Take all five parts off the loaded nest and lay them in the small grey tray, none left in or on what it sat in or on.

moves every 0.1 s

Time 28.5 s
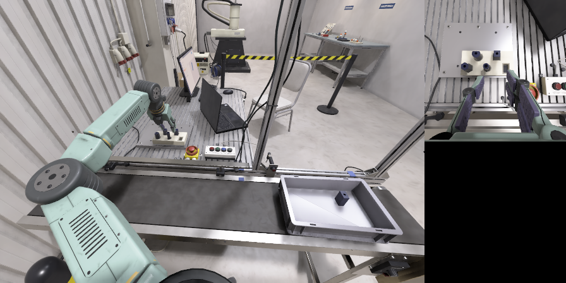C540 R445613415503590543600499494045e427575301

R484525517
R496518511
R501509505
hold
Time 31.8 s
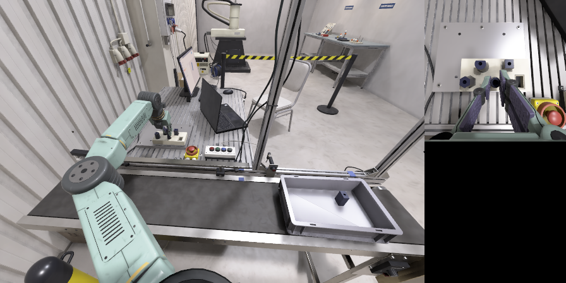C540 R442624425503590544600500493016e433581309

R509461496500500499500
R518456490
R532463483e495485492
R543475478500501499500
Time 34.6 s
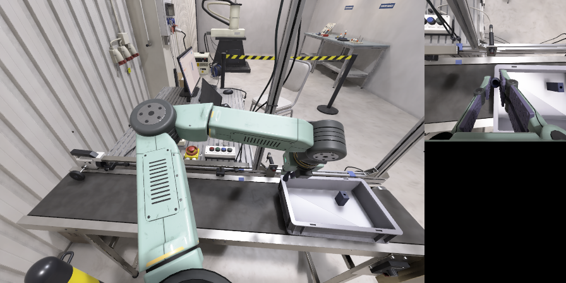C540 R572610341512589543599492489016e471554327

R558503487
R555503487500501498500
R554503488
R550503489
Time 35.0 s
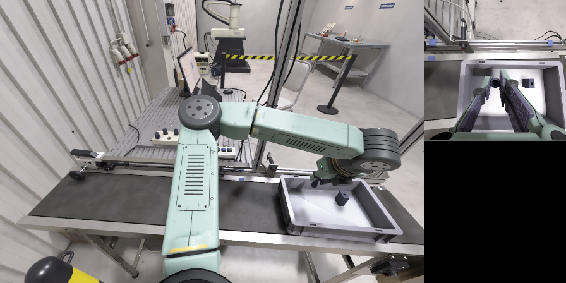C540 R595612336514589543599490488016e496553331

R539502491500501499500e539506501
R527501494
R513501498
hold
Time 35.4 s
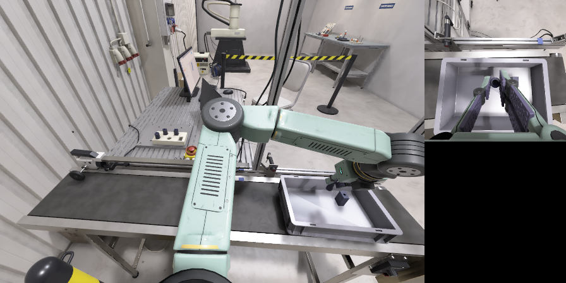C540 R605612334515589543599490487016e508555331

hold
R500500500
hold
hold
R501511500
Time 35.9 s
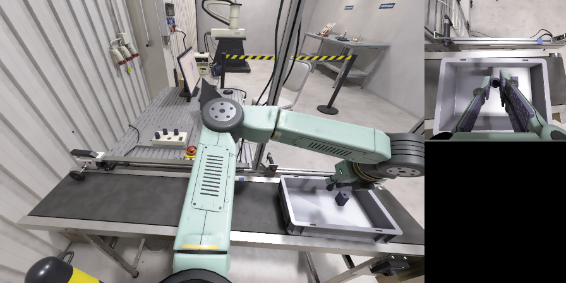C540 R605613334515589543599489487016e508555331

R502523500
R503532500
R504535499
R503531499
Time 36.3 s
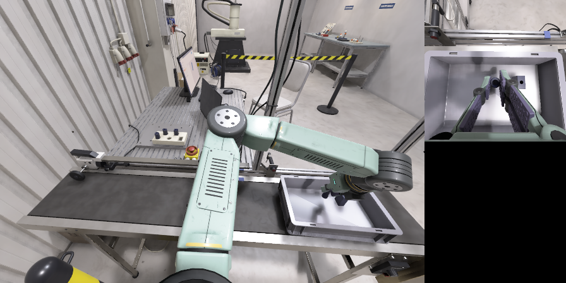C540 R607626334515589543599490487016e511560332

R502525500
R502517500
R501511499
R501505500
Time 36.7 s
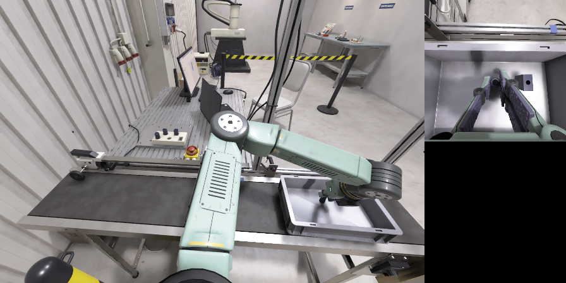C540 R607632334515589543599489487016e512564333

hold
hold
R500500500
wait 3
R500501500500500500528
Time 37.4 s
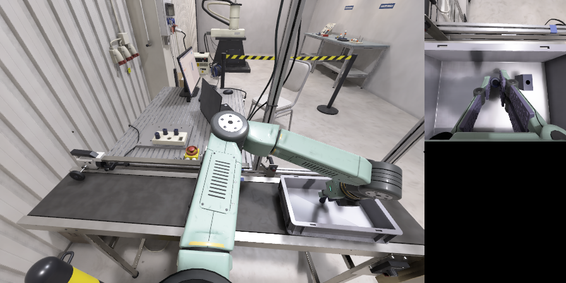C540 R607632334515589543599489487016e512564333

hold
hold
hold
hold
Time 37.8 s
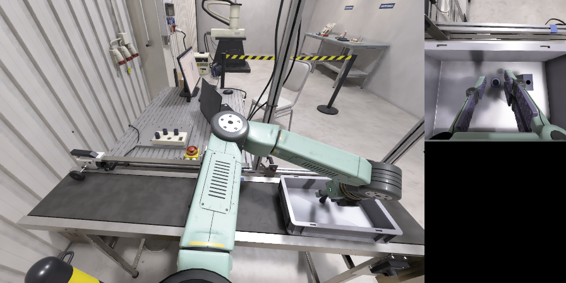C540 R607633333515589543599489487040e512564333

hold
hold
hold
R500495500
R498485501
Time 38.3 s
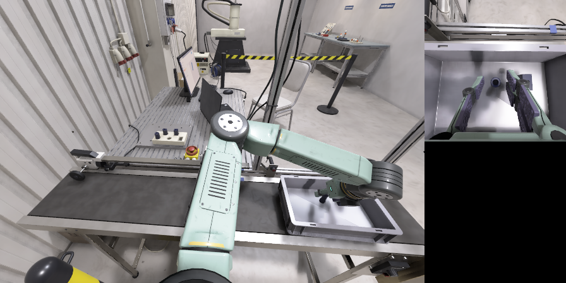C540 R607631333515589543599489487045e512564333

R496474501
R493464501
R486461503
R469468507499499501500
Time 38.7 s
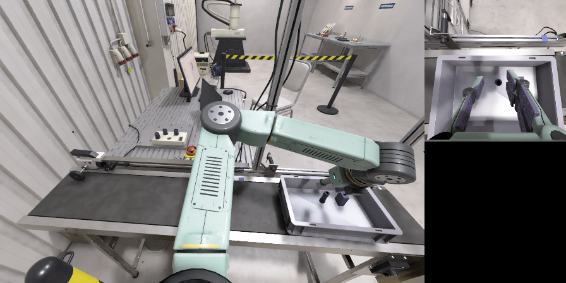C540 R602617335515589543599489487045e507557332

R455479510
R447490512500499501500
R444497513500499502500
R443500513
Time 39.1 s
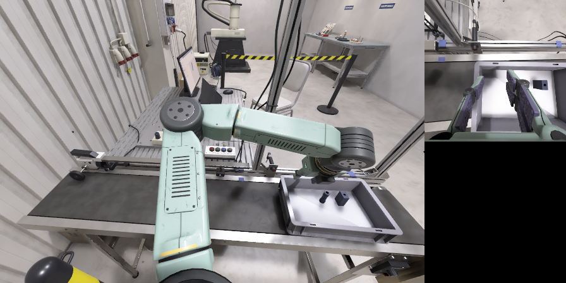C540 R580612339513590542599491488045e486554330

R444501513
R442501514500499501500
R444500515500499502500
R444500517
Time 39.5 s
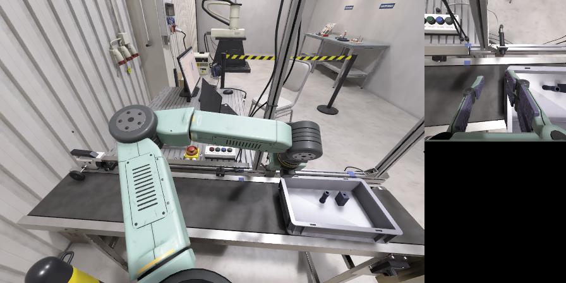C540 R556612345512590543599492489045e461556323

R445500520
R447499522500499501500
R449499525
R450499529500499502500
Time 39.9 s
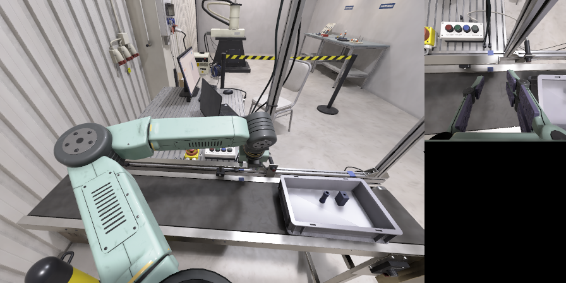C540 R534612355511590543599493490045e441560311

R451498533e471513476
R454498535
R456498537500499501500
R458497540
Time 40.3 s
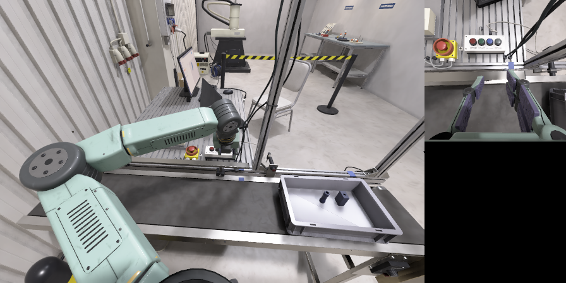C540 R514611370509590542599494491045e430565302

R461497542501499502500
R463498543
R462498544
R460497542501499501500
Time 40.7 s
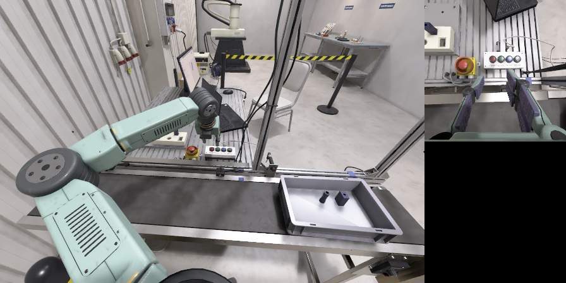C540 R498610388508590542599496491045e428567300

R458498539
R455499535500499501500
R452500531500499501500
R448501527501499502500
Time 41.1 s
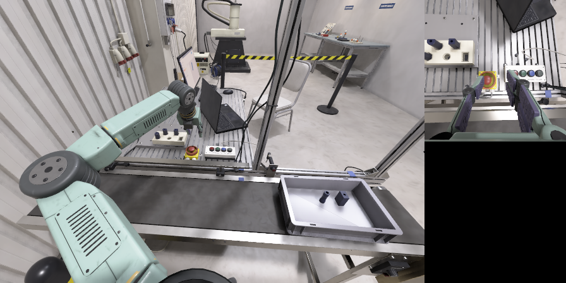C540 R479610402506590542600497492045e428569301

R446502522
R444502518501499501500
R445502515
R445502513501499501500
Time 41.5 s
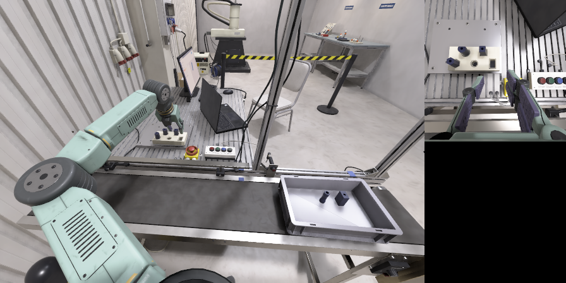C540 R455611409505590543600498493045e426572298

R444503513
R443503513500499502500
R447507515
R454515517
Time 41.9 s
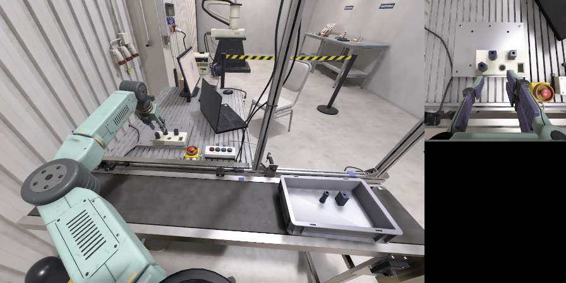C540 R432613415504590542600499493045e426574300

R466521517501499501500
R483522515
R494517511
R501510505
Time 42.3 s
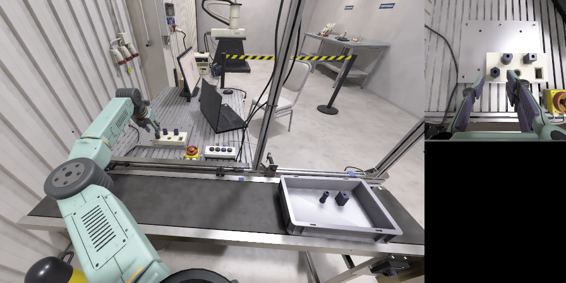C540 R425621420503590543600499494045e430578304

R501503502
hold
hold
hold
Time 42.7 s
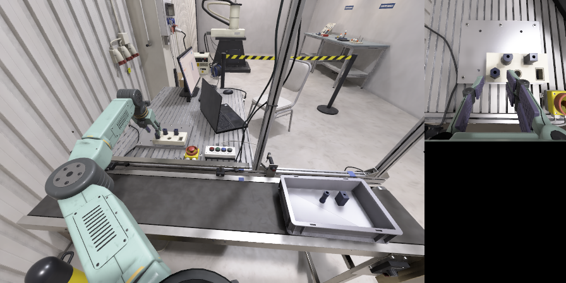C540 R425622420503590543600500494045e430579305

R500506503
R500513507
R501519510
R501520510
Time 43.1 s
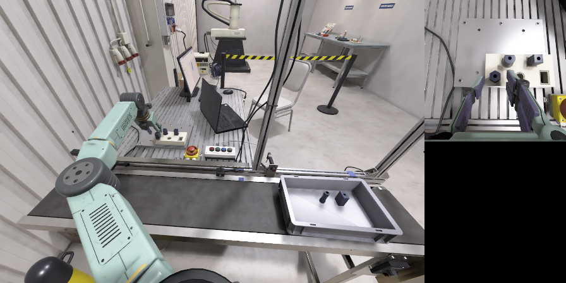C540 R426627423503590543600500494045e432581307

R501517509
R500512507
R500506503
hold
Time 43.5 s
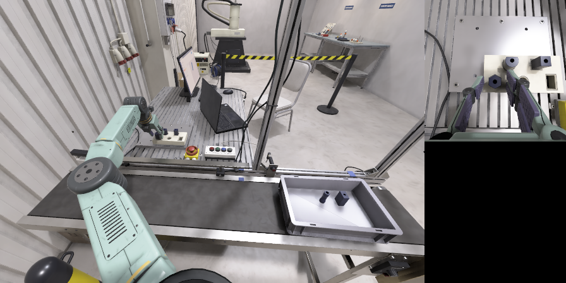C540 R426632426503590543600500494045e434583310

hold
hold
R500500500501501500467
hold
R500500500500500500500
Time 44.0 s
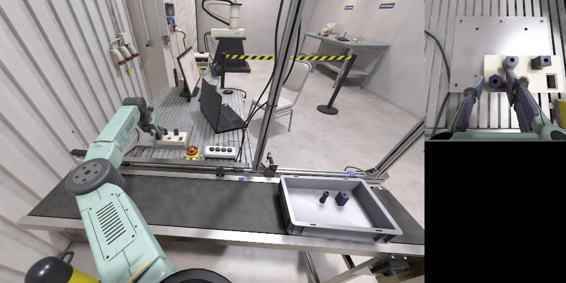C540 R426632426503590544600500494039e434583309

hold
hold
hold
hold
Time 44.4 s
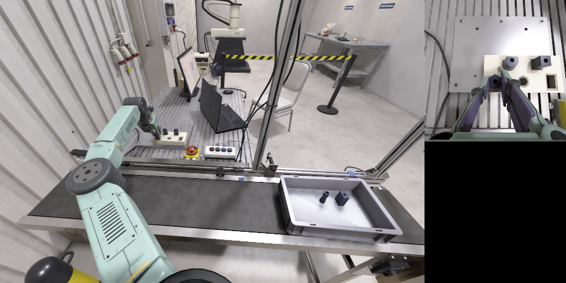C540 R426631426503590544600500494022e434583309

hold
R500499500
R500493500
R500485500
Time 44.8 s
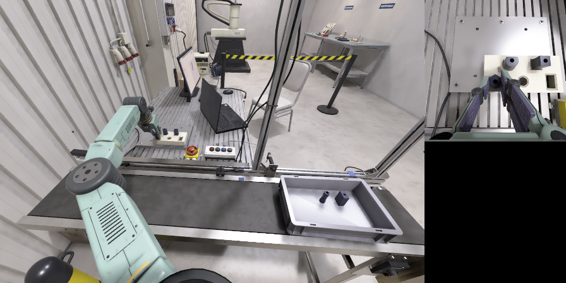C540 R426631426503590544600500494021e434583309

R500476500
R502470499
R509460496
R519456492
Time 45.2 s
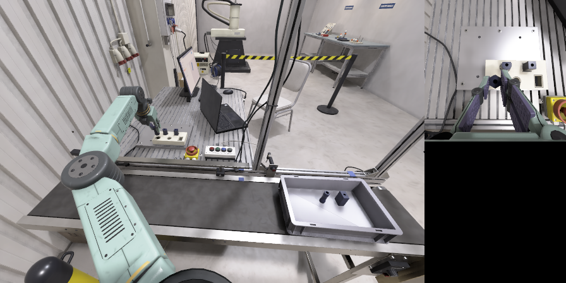C540 R427618425503590544600500494021e434576309

R533464487500501499500
R545477483
R551489480499501498500e490497489
R554495479499501498500
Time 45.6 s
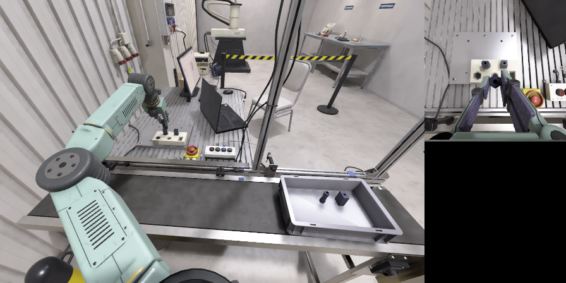C540 R444607419504590544600499493021e430571304

R556498479
R554498479
R554498478499501498500
R553498476
